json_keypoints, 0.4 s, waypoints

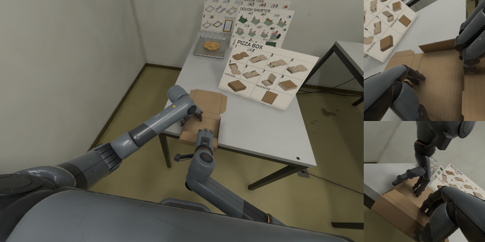R 431 -33 771, 33 -4 -94, 94 -10 33, 37, tips 17 20 124, 26 73 125, 6 74 125, -15 74 121. L 555 27 750, -11 15 -98, -61 77 18, 96, tips 18 9 122, 29 -106 123, 6 -107 124, -18 -107 121. Base. Camera 118 11 1363, 57 9 -81, 15 -99 0
{"right": {"points": [391.3, -28.8, 884.2, 404.3, -30.4, 761.6, 457.8, -36.3, 780.6], "thumb": [16.7, 19.9, 123.8], "index": [25.9, 73.4, 124.9], "middle": [5.6, 73.5, 125.0], "ring": [-15.0, 73.9, 120.8]}, "left": {"points": [567.3, 9.2, 867.5, 519.4, 72.2, 760.3, 589.8, -17.4, 738.9], "thumb": [17.5, 8.8, 121.7], "index": [29.1, -106.1, 123.5], "middle": [5.6, -107.3, 124.4], "ring": [-18.0, -107.3, 120.6]}, "base": [0.0, 0.0, 0.000]}

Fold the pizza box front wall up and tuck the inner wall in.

{"right": {"points": [407.4, -26.9, 879.3, 419.5, -27.6, 756.6, 472.5, -33.7, 774.8], "thumb": [16.9, 20.0, 123.8], "index": [25.9, 73.2, 125.1], "middle": [5.6, 72.5, 125.0], "ring": [-14.9, 74.1, 120.9]}, "left": {"points": [584.7, 12.1, 861.1, 533.2, 77.4, 756.9, 603.4, -11.3, 731.2], "thumb": [17.8, 8.4, 122.0], "index": [29.5, -105.7, 123.8], "middle": [5.6, -104.9, 126.4], "ring": [-18.5, -107.4, 120.6]}}
